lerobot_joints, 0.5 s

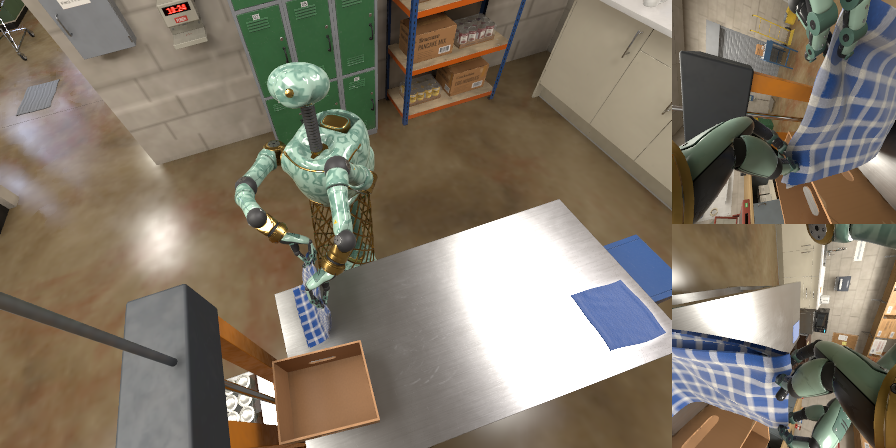R joints 103 -6 108 52 -63 -66 -92, 428 164 271, 51 45 -73, -71 71 -5, 0, tips 14 47 100, 18 59 105, 4 31 101. L joints 150 -6 -33 86 -110 48 66, 509 263 269, 37 30 -88, -70 71 -5, 0, tips 14 -33 105, 16 -46 104, 2 -42 107. Torso joints 743. Camera 722 527 1122, -44 -34 -83, -46 88 -11
{"right_j1.pos": 103.4, "right_j2.pos": -6.3, "right_j3.pos": 108.0, "right_j4.pos": 51.5, "right_j5.pos": -63.1, "right_j6.pos": -65.8, "right_j7.pos": -91.9, "right_grip.pos": 0, "right_thumb_x.pos": 14.1, "right_thumb_y.pos": 47.3, "right_thumb_z.pos": 100.2, "right_index_x.pos": 18.0, "right_index_y.pos": 58.6, "right_index_z.pos": 104.7, "right_middle_x.pos": 4.2, "right_middle_y.pos": 30.8, "right_middle_z.pos": 101.0, "left_j1.pos": 150.4, "left_j2.pos": -5.9, "left_j3.pos": -33.1, "left_j4.pos": 85.7, "left_j5.pos": -110.0, "left_j6.pos": 48.0, "left_j7.pos": 65.6, "left_grip.pos": 0, "left_thumb_x.pos": 13.7, "left_thumb_y.pos": -32.9, "left_thumb_z.pos": 105.2, "left_index_x.pos": 16.3, "left_index_y.pos": -46.5, "left_index_z.pos": 103.6, "left_middle_x.pos": 2.4, "left_middle_y.pos": -41.6, "left_middle_z.pos": 106.8, "t1.pos": 743.0}

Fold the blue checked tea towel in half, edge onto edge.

{"right_j1.pos": 98.7, "right_j2.pos": -4.8, "right_j3.pos": 101.9, "right_j4.pos": 67.0, "right_j5.pos": -68.6, "right_j6.pos": -51.6, "right_j7.pos": -79.5, "right_grip.pos": 0, "right_thumb_x.pos": 16.0, "right_thumb_y.pos": 58.4, "right_thumb_z.pos": 93.7, "right_index_x.pos": 17.3, "right_index_y.pos": 47.3, "right_index_z.pos": 101.6, "right_middle_x.pos": 4.9, "right_middle_y.pos": 29.4, "right_middle_z.pos": 99.6, "left_j1.pos": 154.5, "left_j2.pos": 4.0, "left_j3.pos": -30.8, "left_j4.pos": 98.3, "left_j5.pos": -104.5, "left_j6.pos": 42.0, "left_j7.pos": 46.2, "left_grip.pos": 0, "left_thumb_x.pos": 15.7, "left_thumb_y.pos": -60.3, "left_thumb_z.pos": 91.9, "left_index_x.pos": 16.5, "left_index_y.pos": -35.4, "left_index_z.pos": 98.7, "left_middle_x.pos": 4.7, "left_middle_y.pos": -29.1, "left_middle_z.pos": 99.7, "t1.pos": 744.5}
